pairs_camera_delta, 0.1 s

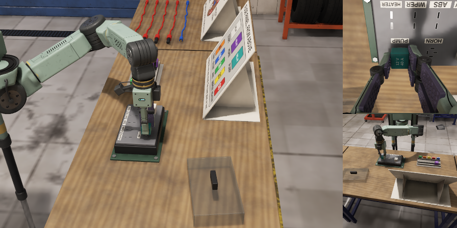R -76 34 1330, 2 82 58, 10 -58 81, 27. Base. Camera 1757, -2 -82 -58

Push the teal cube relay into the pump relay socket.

position x=+0 y=+2 z=+1 grip=-8
